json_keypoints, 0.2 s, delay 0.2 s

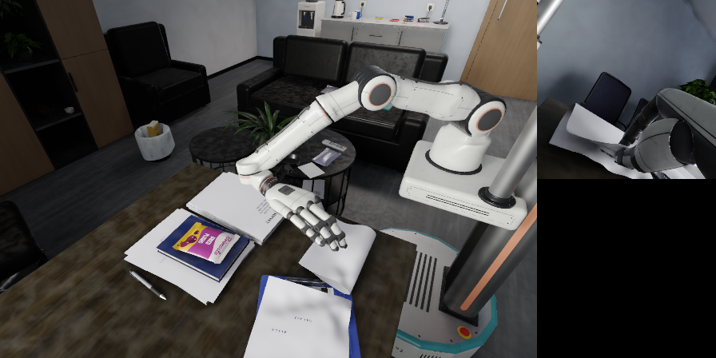R 331 481 803, -63 15 -76, -71 27 65, 40, tips 22 60 178, 24 79 179, 6 162 176, -19 160 169, -40 151 143. Camera 173 1021 1416, 42 -68 -60, -86 -51 -1
{"arm": {"points": [406.8, 463.4, 893.6, 352.0, 473.3, 783.2, 309.5, 489.3, 821.8], "thumb": [21.8, 59.6, 178.0], "index": [23.8, 79.3, 178.8], "middle": [6.1, 161.7, 176.3], "ring": [-19.2, 160.1, 169.1], "little": [-40.0, 150.8, 143.5]}}

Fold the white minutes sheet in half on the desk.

{"arm": {"points": [392.1, 451.4, 892.9, 329.1, 465.8, 789.4, 298.7, 478.8, 819.3], "thumb": [25.6, 99.8, 159.8], "index": [29.6, 42.4, 161.0], "middle": [6.1, 161.0, 176.1], "ring": [-19.3, 160.2, 169.1], "little": [-40.6, 152.9, 141.9]}}
